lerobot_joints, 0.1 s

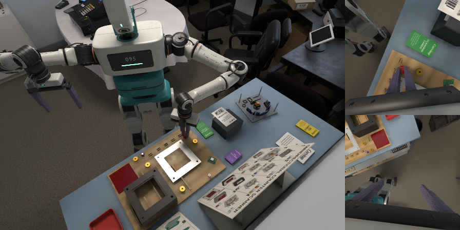R joints 124 68 -89 119 -62 112 -124, 330 -304 306, 0 0 -100, -1 -100 0, 128. L joints 67 56 -80 124 -105 89 40, 364 221 34, 0 0 -100, 45 89 0, 13. Torso joints 396. Base. Camera 947 166 930, -63 0 -78, 9 99 -7
{"right_j1.pos": 124.1, "right_j2.pos": 68.2, "right_j3.pos": -89.1, "right_j4.pos": 118.7, "right_j5.pos": -62.1, "right_j6.pos": 111.7, "right_j7.pos": -123.6, "right_grip.pos": 100, "left_j1.pos": 67.5, "left_j2.pos": 56.3, "left_j3.pos": -80.1, "left_j4.pos": 123.6, "left_j5.pos": -105.4, "left_j6.pos": 89.1, "left_j7.pos": 39.6, "left_grip.pos": 10, "t1.pos": 396.2, "forward.pos": 0.0, "left.pos": 0.0, "turn_left.pos": 0.0}

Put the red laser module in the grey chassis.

{"right_j1.pos": 124.1, "right_j2.pos": 68.2, "right_j3.pos": -89.1, "right_j4.pos": 118.7, "right_j5.pos": -62.1, "right_j6.pos": 111.7, "right_j7.pos": -123.6, "right_grip.pos": 100, "left_j1.pos": 68.0, "left_j2.pos": 56.4, "left_j3.pos": -79.6, "left_j4.pos": 123.9, "left_j5.pos": -104.5, "left_j6.pos": 89.8, "left_j7.pos": 40.0, "left_grip.pos": 0, "t1.pos": 396.3, "forward.pos": 0.0, "left.pos": -0.1, "turn_left.pos": 0.0}
